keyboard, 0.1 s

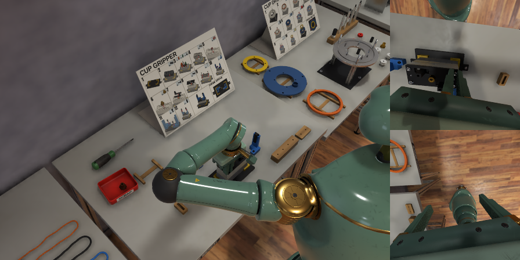R 756 952 880, 0 100 0, 82 0 -57, 110. L 113 1086 735, 0 100 0, -78 0 -62, 8. Base. Camera 1184, 0 76 65, 100 0 0

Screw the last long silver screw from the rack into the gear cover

L> q12 z15
